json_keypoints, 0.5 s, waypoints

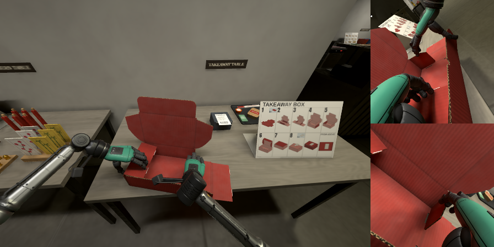R 404 -54 847, 14 -3 -99, 97 -22 14, 96, tips 15 -30 111, 21 125 110, 4 128 110, -12 123 111, -29 119 91. L 446 183 863, 2 -17 -98, -9 98 -17, 81, tips 15 1 125, 21 -94 125, 4 -96 125, -13 -95 122, -28 -96 107. Base. Head -5 35. Camera 118 -8 1368, 77 -7 -63, -9 -100 1
{"right": {"points": [387.1, -49.9, 966.1, 348.0, -41.4, 839.0, 459.9, -66.6, 855.8], "thumb": [14.9, -29.8, 110.7], "index": [20.8, 125.0, 110.4], "middle": [4.0, 128.4, 109.5], "ring": [-12.1, 122.5, 111.1], "little": [-28.6, 118.7, 90.8]}, "left": {"points": [444.0, 203.6, 981.5, 442.0, 232.3, 854.6, 450.8, 133.6, 872.0], "thumb": [14.8, 0.5, 124.5], "index": [20.9, -94.1, 125.5], "middle": [3.8, -96.2, 125.0], "ring": [-12.6, -94.8, 121.5], "little": [-28.0, -96.0, 106.6]}, "base": [0.0, 0.0, 0.000], "head": [-0.086, 0.612]}

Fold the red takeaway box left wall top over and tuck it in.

{"right": {"points": [388.0, -50.0, 965.4, 348.3, -41.3, 838.5, 460.4, -66.5, 854.7], "thumb": [14.9, -28.7, 112.3], "index": [20.8, 124.4, 111.3], "middle": [4.0, 125.3, 111.6], "ring": [-12.1, 122.4, 112.1], "little": [-28.6, 117.7, 90.7]}, "left": {"points": [481.4, 194.4, 980.1, 485.5, 214.5, 854.4, 469.0, 132.1, 869.7], "thumb": [14.9, -10.4, 124.5], "index": [21.0, -87.2, 125.4], "middle": [3.9, -91.4, 125.0], "ring": [-12.6, -89.3, 121.6], "little": [-27.9, -91.0, 108.3]}}
